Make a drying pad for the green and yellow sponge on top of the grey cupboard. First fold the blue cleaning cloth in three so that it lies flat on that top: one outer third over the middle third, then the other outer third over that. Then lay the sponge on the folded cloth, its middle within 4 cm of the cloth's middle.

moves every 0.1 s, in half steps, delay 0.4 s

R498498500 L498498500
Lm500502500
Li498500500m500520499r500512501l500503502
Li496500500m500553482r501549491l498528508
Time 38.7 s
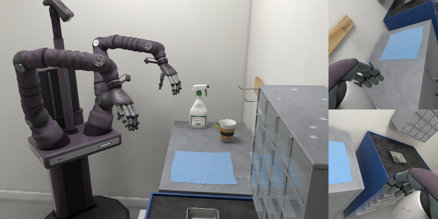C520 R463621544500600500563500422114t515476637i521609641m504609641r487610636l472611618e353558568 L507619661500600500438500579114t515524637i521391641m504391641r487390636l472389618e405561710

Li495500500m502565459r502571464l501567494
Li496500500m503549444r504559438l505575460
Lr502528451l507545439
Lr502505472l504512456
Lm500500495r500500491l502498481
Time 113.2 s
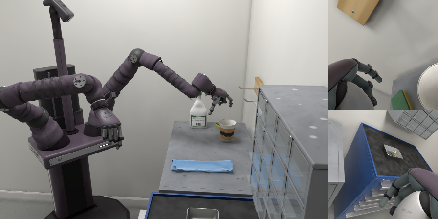C520 R453632514501600500569499428020t515516640i515568640m507535580r491532570l478531563e342588531 L581643641506594534410520461081t515524637i515391641m506465580r491468570l478468562e467570646

L538532560478486516500
L522518538486492510500
hold
hold
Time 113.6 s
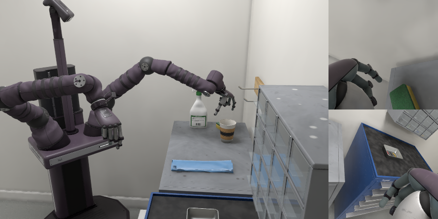C520 R453632514501600500569499428020t515516640i515568640m507535580r491532570l478531563e342588531 L589650654490597520415503447081t515524637i515391641m506465580r491468570l478468562e480581649

hold
hold
hold
hold
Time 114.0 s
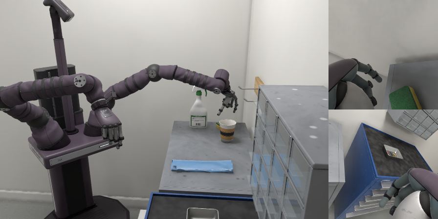C520 R453632515501600500569499428020t515516640i515568640m507535580r491532570l478531563e342588531 L594655661482598509419490443081t515524637i515391641m506465580r491468570l478468562e488592652

hold
L498496498
hold
hold
L496498500
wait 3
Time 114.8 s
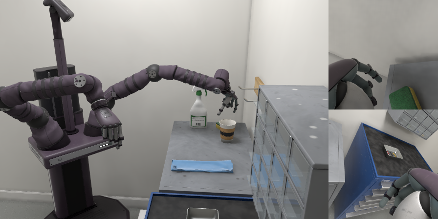C520 R453632515501600500569500428020t515516640i515568640m507535580r491532570l478531563e342588531 L594655661482598509419490443081t515524637i515391641m506465580r491468570l478468562e488592652

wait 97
L496500500
L496514502502500500500
L494532504504502500500
L494552504504504500500
L494562504504504500500
L496566504
L496562502
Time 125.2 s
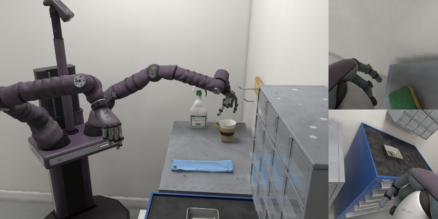C520 R453632515501600500569500428020t515516640i515568640m507535580r491532570l478531563e342588531 L594656661482598509419491443081t515524637i515391641m506465580r491468570l478468562e488592652

L498554502
L498542502502500498500
L496526502
L496512500
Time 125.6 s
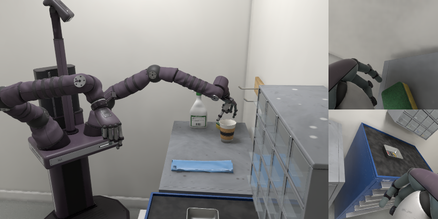C520 R453632515501600500569500428020t515516640i515568640m507535580r491532570l478531563e342588531 L594666662482598512418492444081t515524637i515391641m506465580r491468570l478468562e489593651

hold
hold
hold
Lt500492502i500505500
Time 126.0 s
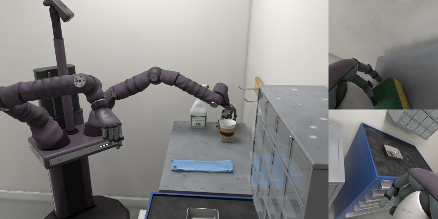C520 R453632515501600500569500428020t515516640i515568640m507535580r491532570l478531563e342588531 L594674662482598513417492444081t515524637i515391641m506465580r491468570l478468562e490596650

Lt500482502i500512500
Lt500483502i500512500
Lt500488501i500512500
Lt500493500i500512500
Lt500499500i500511500
Lt499497500i500505500
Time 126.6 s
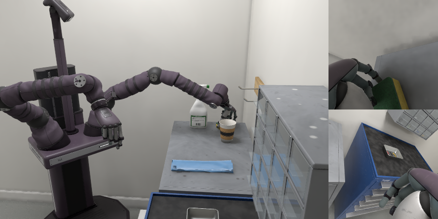C520 R453632515501600500569500428020t515516640i515568640m507535580r491532570l478531563e342588531 L594675662482598513417493444070t515516639i515397641m506465580r491468570l478468562e490596650

Lt499496500
Lt500490500i500507500m501499498r500500498l500500498
Lt500486501i500513500m501500496r500500496l500500497
Lt501485501i501515500
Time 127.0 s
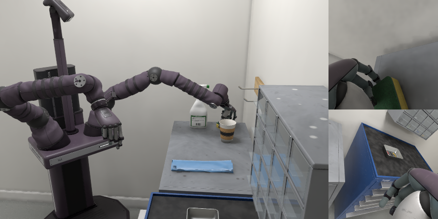C520 R453632515501600500569500428020t515516640i515568640m507535580r491532570l478531563e342588531 L594675662482598513417493444054t516505640i515408641m506465580r491468570l478468562e490596650

Lt500486500i501515499m500500496r500500496l500499497
Li501511499m500500496r500499496l500499497
Lt500493499i500507499m500500496l500499497
Lt500496500i500505500m500500496r500499497l500499497
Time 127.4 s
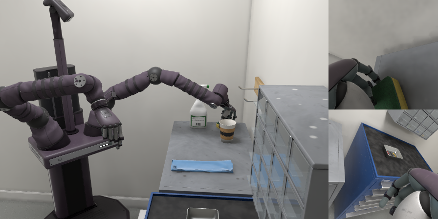C520 R453632515501600500569500428020t515516640i515568640m507535580r491532570l478531563e342588531 L594675662482598513417493444049t515501640i515410641m507465578r491468568l478468561e490596650

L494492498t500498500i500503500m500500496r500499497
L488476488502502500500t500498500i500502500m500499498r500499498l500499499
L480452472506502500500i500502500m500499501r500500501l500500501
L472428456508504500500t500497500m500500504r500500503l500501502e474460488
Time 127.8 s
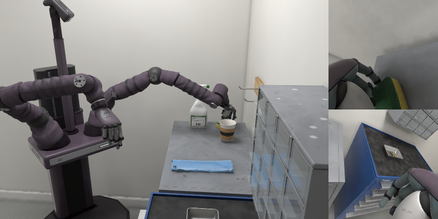C520 R453632515501600500569500428020t515516640i515568640m507535580r491532570l478531563e342588531 L594675662482598513417493444040t515495640i515416641m507465572r491467563l478467557e490596650

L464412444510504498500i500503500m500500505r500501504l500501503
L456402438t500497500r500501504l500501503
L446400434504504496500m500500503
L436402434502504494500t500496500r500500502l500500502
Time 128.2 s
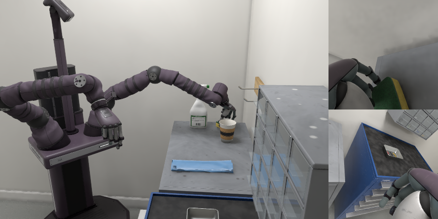C520 R453632515501600500569500428020t515516640i515568640m507535580r491532570l478531563e342588531 L592672661482597514417493444046t515499640i515413641m507464570r491466561l478466555e488593649

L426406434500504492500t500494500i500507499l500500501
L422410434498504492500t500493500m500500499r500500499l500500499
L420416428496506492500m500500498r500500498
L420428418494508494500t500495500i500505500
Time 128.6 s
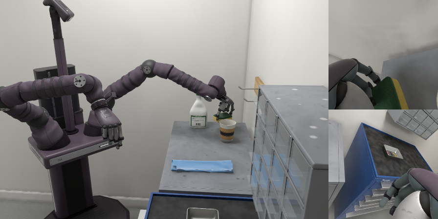C520 R453632514501600500569500428020t515516640i515568640m507535580r491532570l478531563e342588531 L586657651484597519416497446048t515500639i515411641m507464575r491467566l478468559e481583647

L424446404494510496500
L434472390496512498500t500496500i501504500
L446496380498514500500i501504500m500500501r500500501l500500501
L458516374500516504500m500500502r500500502
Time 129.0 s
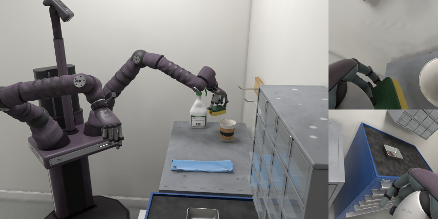C520 R453632514501600500569500428020t515516640i515568640m507535580r491532570l478531563e342588531 L574641640490598518414501448046t515499639i515413640m507465575r491467565l478468558e469570649

L466528372500516506500t500497500i500504500l500500502
L472536370500518506500i500504500m500500502r500500502
L472538370500518504500
L470540372498518504500e514538436
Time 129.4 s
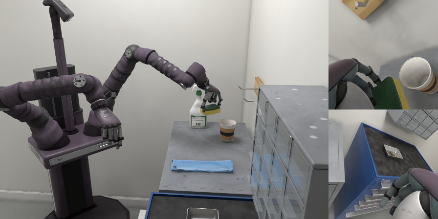C520 R453632514501600500569500428020t515516640i515568640m507535580r491532570l478531563e342588531 L563635622493598516411502454046t515499639i515412641m507465574r491467565l478468558e461565648

L468538374498516504500t500496501i500505500e512540436
L468538374498516506500i500506500e512546434
L470536374500518506500t500494501m500500499r500500499l500500499
L470536374500518504500t500491500i500509500m500500498r500500498l500500498
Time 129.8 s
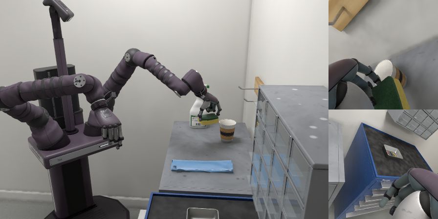C520 R453632514501600500569500428020t515516640i515568640m507535580r491532570l478531563e342588531 L557641600492598518407499463047t516500639i515411641m507465576r491467567l478468560e462569638

L472538376500518504500t500490500i500511499m500500496r500499496l500499497
L470540378498518504500i500510499m500500496l500499497
L474548388498516504500t500494500i501506499m500500496r500499497l500499497
L478558412498512502500t500496500i501504500m500499497r500499497
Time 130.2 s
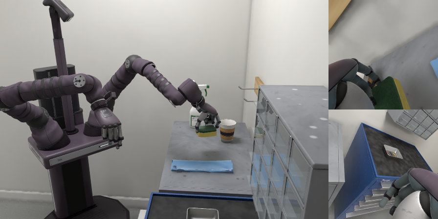C520 R453632514501600500569499428020t515516640i515568640m507535580r491532570l478531563e342588531 L552647578491598518404496473048t515500640i515412641m507465577r491467567l478468560e464576627

L486566440500508502500i500503500m500499500r500500499
L492566468t500497500i500503500m500500502r500501501l500500502
L496562486i500503500m500501503r500501503l500501503
L498554496t499497500i500503500m500501503r500501503
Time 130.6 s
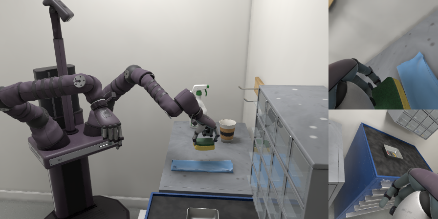C520 R453632514501600500569499428020t515516640i515568640m507535580r491532570l478531563e342588531 L547654557490598519402493483043t516498640i515415640m507465572r491466563l478467556e465587614

L498544500m500500503r500501503l500501502
L498528500m500500503
Lr500500502l500500502
Lt500494500i500506500r500500501l500500501
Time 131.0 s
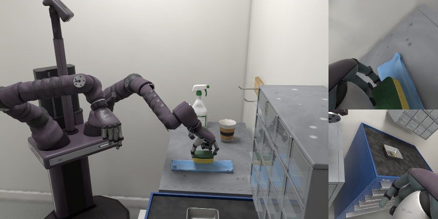C520 R453632514501600500569499428020t515516640i515568640m507535580r491532570l478531563e342588531 L546666549490597520401492486046t516499640i515412641m507464573r491466563l478467557e465595608

Li500507500m500500499r500500499
Lm500500498l500500498
Li500506500r500499498
Li500505500
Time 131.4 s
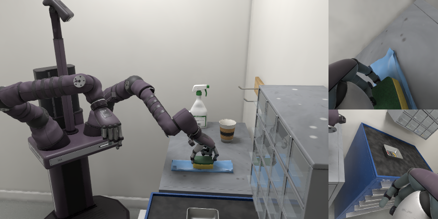C520 R453632514501600500569500428020t515516640i515568640m507535580r491532570l478531563e342588532 L545672549490597520401492486047t515500639i515411641m507465576r491467566l478468559e466597607

Lt500496501i500504500
L500498504t500496500m500500501r500501501l500500501
Lr500501502
Lt501494500i501506499
Lt501493500i501507499m500500499r500500499
Lt500494500r500499498l500500499
Lt500495500i500505500
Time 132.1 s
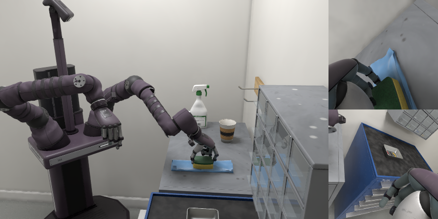C520 R453632514501600500569500428020t515516640i515568640m507535580r491532570l478531563e342588531 L546672549490598520401492486047t515500640i515412641m507465575r491467565l478468558e466597607

Li500504500
Lt500500501i500500501m500500501r500500501l500500501
Lt500512501i500490501m500500503r500501503l500500502
Lt500520499i500482500m500500505r500501505l500501504
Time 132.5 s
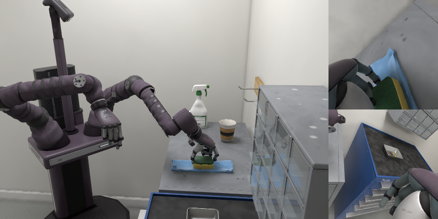C520 R453632514501600500569500428020t515516640i515568640m507535580r491532570l478531563e342588531 L546672549490598520401492486046t515500639i515413640m507465574r491467565l478468559e466597607

Lt500520497i500482499
Lt500514497
Lt500506498l500500501
Lt500501500
